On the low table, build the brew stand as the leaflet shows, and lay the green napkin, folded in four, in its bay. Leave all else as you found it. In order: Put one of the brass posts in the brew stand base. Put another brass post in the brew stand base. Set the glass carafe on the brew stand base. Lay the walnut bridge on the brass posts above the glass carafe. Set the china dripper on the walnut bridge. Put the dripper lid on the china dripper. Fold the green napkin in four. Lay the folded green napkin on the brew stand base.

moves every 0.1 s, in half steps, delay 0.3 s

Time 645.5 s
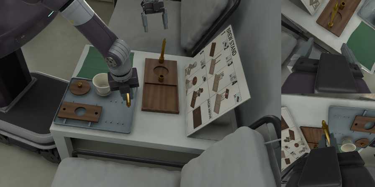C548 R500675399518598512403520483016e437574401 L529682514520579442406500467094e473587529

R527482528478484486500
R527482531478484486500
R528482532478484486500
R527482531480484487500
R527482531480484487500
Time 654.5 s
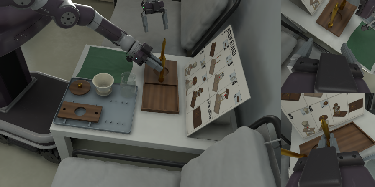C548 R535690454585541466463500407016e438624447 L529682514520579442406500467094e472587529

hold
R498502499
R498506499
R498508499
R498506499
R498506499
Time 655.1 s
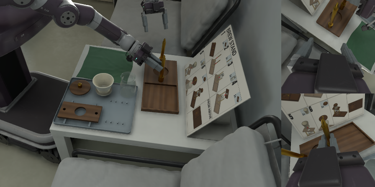C548 R535691454584541466463500407016e438624447 L529682514521579442406500467094e472587528

R497502500
hold
hold
R498502499502500501523
R498500499
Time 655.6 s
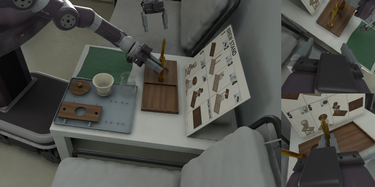C548 R535692454585541466463499407016e438626447 L529682514521579442406500467094e473587528

hold
hold
R497498498
hold
hold
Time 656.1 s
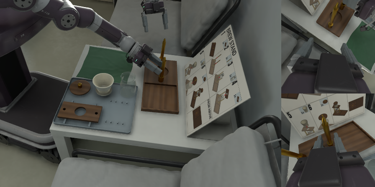C548 R535692454584541466463500407039e438626447 L529682514521579442406500467094e473587528

hold
R481486505
R462476514500500500503
R451466515500500503500
R449458511504500508506
R462452496507500518500
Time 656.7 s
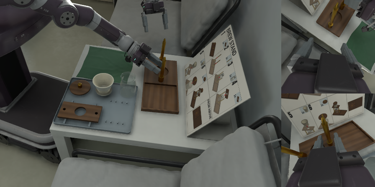C548 R531690456585541466463500407042e436621448 L529682514520579442406500467094e473587528

R478450483509500527506
R484446478512500530500
R484444478512500530506
R485446476511500531500
R487450475511498531504 L497498500
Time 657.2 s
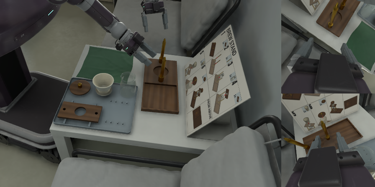C548 R522677454576558471464500407054e434596446 L529682514520579442406500467094e473587528

R486468466508492529500
R483484457505486526504
R481494453505482526500
R480496454505480526504
R478498453503480525500
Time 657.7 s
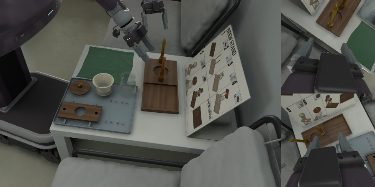C548 R518668446559578481471498404068e437575437 L529682514520579442406500467094e473587529

R476498452503480525505
R478498450505480524500
R479500449505480524504 L497494498
R481498450505478524500 L488484493506504502500
R482498454505476519500 L474470488513508503500
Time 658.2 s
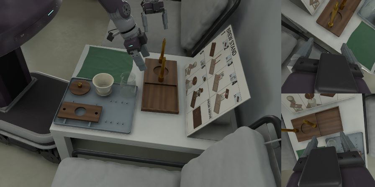C548 R513667433542591494491498400077e443563426 L529682514521579442406500467094e472587529

R489500459503474510500 L459456481521512506500
R495502464503472500505 L451448475524514508500
R498504466502470494500 L451454465525516507500
R498504466500468493503 L455464453525518507500
R500504467502468494500 L461476440524520505500
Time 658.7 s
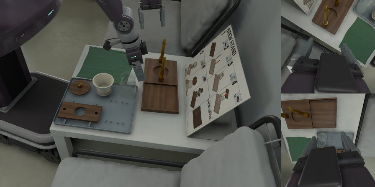C548 R510668421530595505514501401086e446561415 L521673510514587452403501474094e469573522

R500504467503468492503 L464488429520520503500
R498504466502468491500 L464494422520520503500
R498502466502468491500 L464492422520520503500
R500504467503470492500 L464490422519520502500
R500504467503470492500 L467488422519520502500
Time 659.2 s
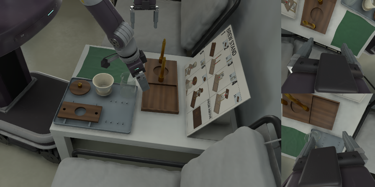C548 R510670412533593517543501410092e445564406 L511668493504596471400501492094e464560506

R500506470504470491500 L472494421517520501500
R501508476507470490500 L478502420513520500500
R501512478509470492500 L481508420510520500500
R504512478510472493500 L485512418508520499497
R503510477512472491500 L487516415508522499500
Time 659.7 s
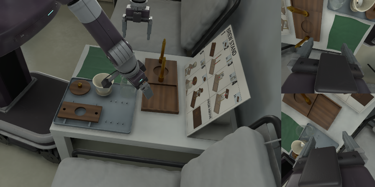C548 R510672403533589531568501427092e445569396 L503667471499599488401501511094e461556488

R501510478510472490500 L487516415508520499500
R502508481509476492500 L488518417507518498500
R502506484508480493500 L487522425507516498500
R501506488505486494500 L488530440504512498500
R499504492504490495500 L488536456500506500497
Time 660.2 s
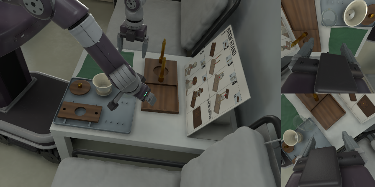C548 R511675397529583548585501447092e447580387 L500672448499600498405500530091e460562471

R500502497 L492534471
R500500500500498500500 L495526481498500499500
L497514490
hold
hold
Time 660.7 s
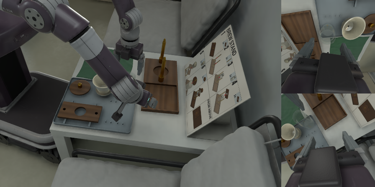C548 R512677395526581553589500455092e447585384 L497681436500600501407499536088e461570462

hold
hold
L499498502
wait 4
R500498503 L500498503
hold
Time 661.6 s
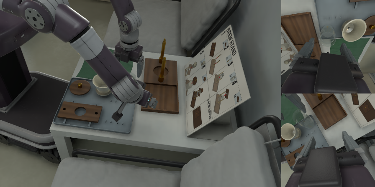C548 R512677395526581553589500455092e447585384 L497681436500600500407500536088e461571462

hold
R499498502
hold
L499500502
L499508502
L498516499
L498524499
L499530502500500500503
L499532502
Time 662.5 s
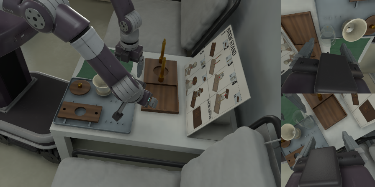C548 R512677396526581552589500455092e447585384 L497683436500600500407500536088e461572462

L499532502498500499495
L499528502
L500524500
L499518502
L499510502
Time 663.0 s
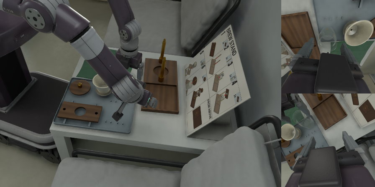C548 R512677396526581552589500455092e447585384 L497692436500600500407500536086e463579461

L499504502
L500500500
hold
L500498500500500500494
L499498502
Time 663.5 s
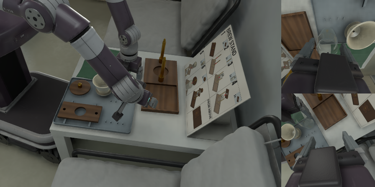C548 R512677396526581552589500455092e447585384 L497695436500600500407500536086e464582460

L499498502500500500494
hold
L500498500500500500494
hold
L499498502500500500494
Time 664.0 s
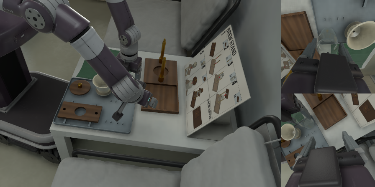C548 R512677396526581553589500455092e447585384 L497695436500600500407500536074e464582460

hold
L499498502500500500494
hold
hold
hold
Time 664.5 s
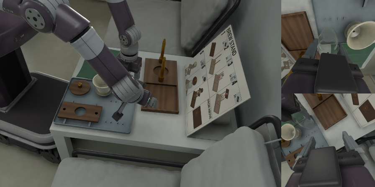C548 R512677396526581553589500455092e447585384 L497695436500600500407500536065e464582460

L498486499
L500470500
L504456505498498499500
L505452514500496500500
L511464529500494500500
L516478542500492500500
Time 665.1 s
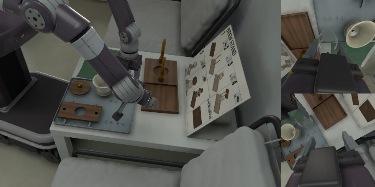C548 R512677396526581553589500455092e447585384 L498690436500600500406500535064e463577461

L519486550502488501500
L521488554502488501500
L523490555500488500500
L524492554500488500500
L528496552501488498500
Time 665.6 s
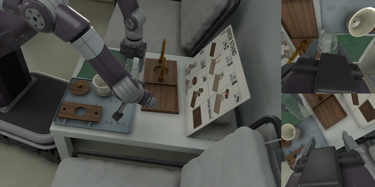C548 R512677396526581553589500455092e447585384 L503684448500600500404500527064e465572469

L532498550501488498500
L535500550500486500500
L535500550500486500500
L536502545501488498500
L538502539501490498500
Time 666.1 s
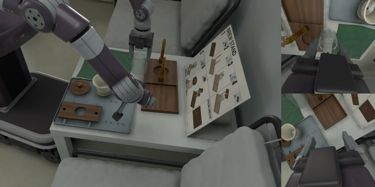C548 R512677396526581552589500455092e447585384 L511683462499600499401500514064e470572478

L545502524
L551504512501496498500
L556504503
L555506497
L546510495
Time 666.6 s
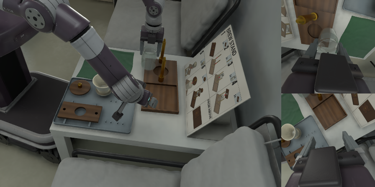C548 R512677396527581552589500455092e447585384 L523685471499600500400499506064e476578483

L534514498
L521516499
L511514499
L504508498
L500500500
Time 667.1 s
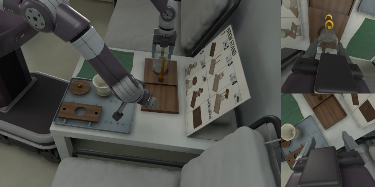C548 R512677396527581552589500455092e447585384 L535689471500600500400500506064e481589483

hold
hold
L499500502
L500502503
L500502503
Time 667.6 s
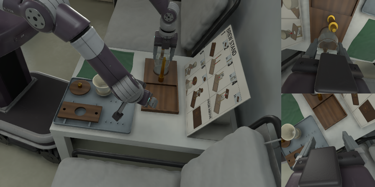C548 R512677396526581552589500455092e447585384 L536690470500600500400500506064e481591483

L499504502
L497506500
L498506499
L500506500
L499506502
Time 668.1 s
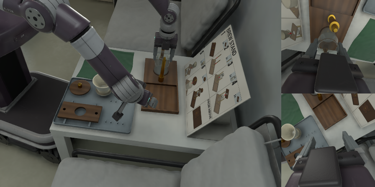C548 R512677396526581552589500455092e447585384 L536692471500600500400500506064e482592483

hold
hold
L497502500
L496502499
hold
L496504499
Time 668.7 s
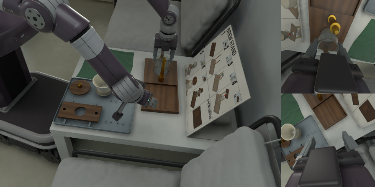C548 R512677396526581552589500455092e447585384 L536693471500600500400500506064e482594483

L496506499
L497508500
L496508502
hold
hold
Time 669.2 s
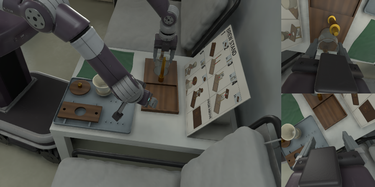C548 R512677396527581552589500455092e447585384 L536693470500600500400500506064e482594483

L496504502
L496500502
L496496502
L496494502
L497492500
hold
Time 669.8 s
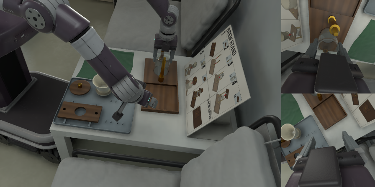C548 R512677396526581552589500455092e447585384 L536693470500600500400500506064e482593483

L500496500
L500498500500500500504
hold
L497496500
L497496500498500499500
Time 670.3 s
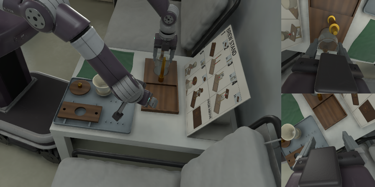C548 R512677396526581552589500455092e447585384 L536693470500600500400500506064e482593483

L498498499497500500500
L500498497497500500500
L498496499497500500500
hold
hold
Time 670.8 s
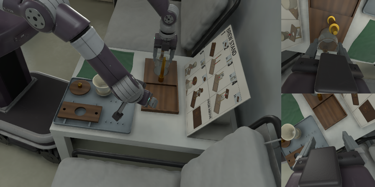C548 R512677396526581552589500455092e447585384 L536693470500600499400500506064e482593483

L498498499
hold
hold
hold
L497498500
L497502500
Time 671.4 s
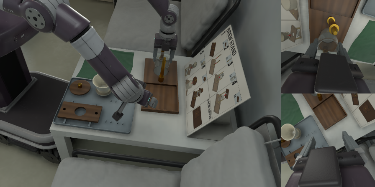C548 R512677396526581552589500455092e447585384 L536693470500600498400500506064e482593483

L498504499
L498506499
L498508499
hold
L497508500
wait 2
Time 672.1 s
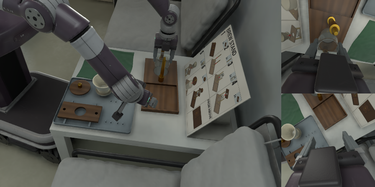C548 R512677396526581552589500455092e448585384 L536693470499600498400499506064e482594483

L498502499500500497490
L497496500
hold
L499496502
hold
hold
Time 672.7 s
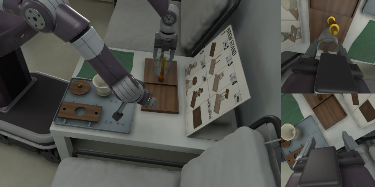C548 R512677396526581552589500455092e448585384 L536693470500600498400500506063e482593484

L499496502
hold
L499498502
L499500502
L497502500
L497502500
hold
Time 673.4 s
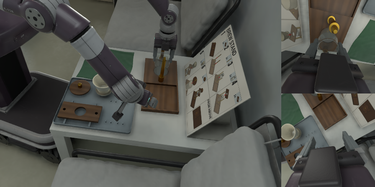C548 R512677396526581552589500455092e447585384 L536693470500600498400500506063e482593484

hold
hold
L498500499
hold
L499502502
L499506502
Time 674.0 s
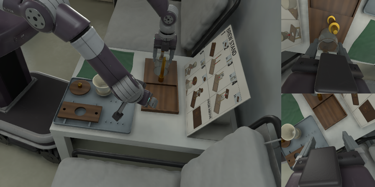C548 R512677396526581552589500455092e447585384 L536694470500600498400500506063e482594484

hold
L497508500
hold
hold
L497504500
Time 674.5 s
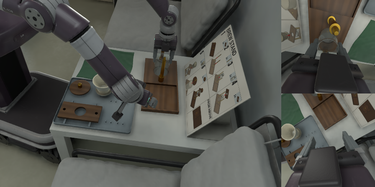C548 R512677396527581552589500455092e447585384 L536694470500600498400500506063e482594484

L497502500498500499521
hold
hold
hold
hold
hold
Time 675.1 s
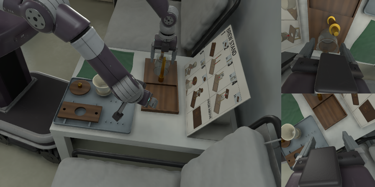C548 R512677396526581552589500455092e447585384 L536695470500600498400500506084e482595484

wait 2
L497476500
L497452500500500500504
L497430500
L494418498
L484424495502506501500
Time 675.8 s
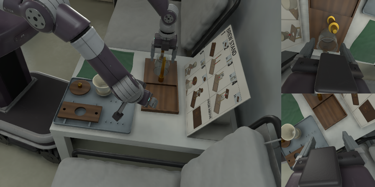C548 R512677396526581552589500455092e447585384 L536690470500600498400500506089e481590484

L467440490502514501500
L446460481500522500500e467450490
Re503498500 L427476477500528500500e459458488
Re504500498 L421486475502530501500e459460484
L422490470500532503500
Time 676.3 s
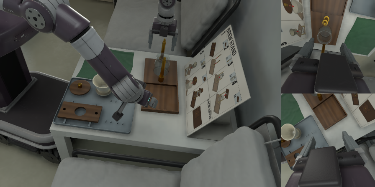C548 R512677396526581553589500455092e447585384 L529673468501600498401501516088e475573483

L430500464500532503500
L438506460500532500500
L441510455500532500500
L444514452502532501500
L447516451500532503500
